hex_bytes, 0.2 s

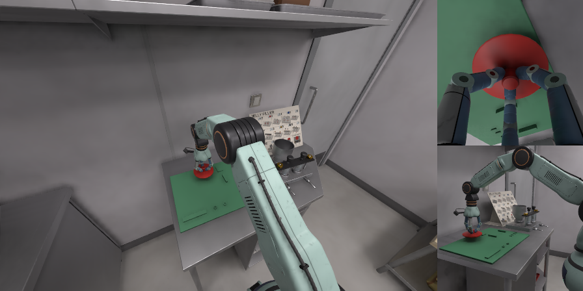R -86 602 586, 0 100 0, 64 0 76, 18, tips 0 -17 146, 15 9 146, -14 8 146. Base. Camera 665, 0 60 80, 100 0 0

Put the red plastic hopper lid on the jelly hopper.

77D8B6706800800800FAA800800800800800800800800800800800800
